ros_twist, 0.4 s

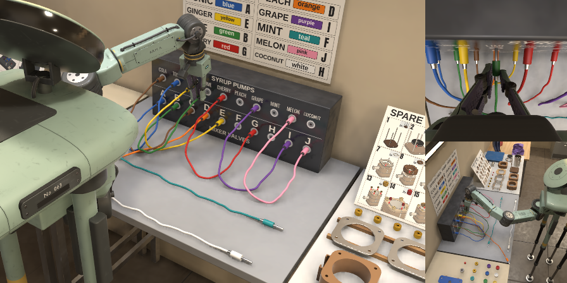R 843 94 178, 23 0 -97, 1 -100 0, 15. Base. Camera -423 -712 923, 73 43 -52, 53 -85 4

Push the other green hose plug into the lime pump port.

twist: {linear: {x: 0.026, y: 0.001, z: 0.000}, angular: {x: 0.00, y: 0.00, z: 0.00}}
gripper: {position: 0.000}
cmd_vel: {linear: {x: 0.000, y: 0.000}, angular: {z: 0.000}}
